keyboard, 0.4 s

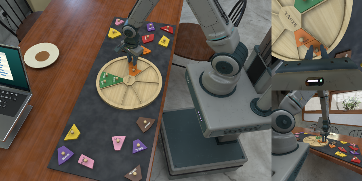R -27 890 800, 0 100 0, -74 0 67, 24. Base. Camera 1661, -1 82 57, 100 1 0

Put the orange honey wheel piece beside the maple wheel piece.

> d2 r25 w3 e3
